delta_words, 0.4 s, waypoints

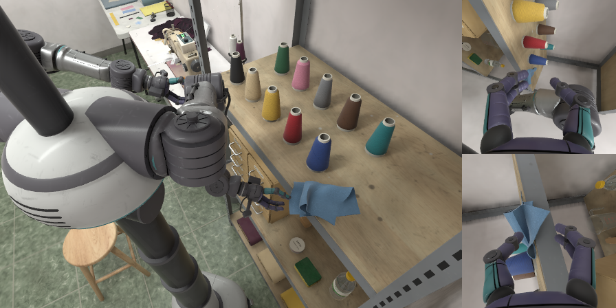R 85 616 350, 94 26 -23, -25 97 7, 37, tips 0 -25 96, 8 24 97, -8 24 97. L -141 440 581, 94 34 -7, 34 -94 -3, 25, tips 0 19 96, 8 -18 96, -8 -18 97. Camera 613, -6 77 64, 100 8 0

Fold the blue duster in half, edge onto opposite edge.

R right 20 down 3 near 6 ccw 1 open 1t500500500i500500500m500500500 L right 0t500501500i500500500m500501500
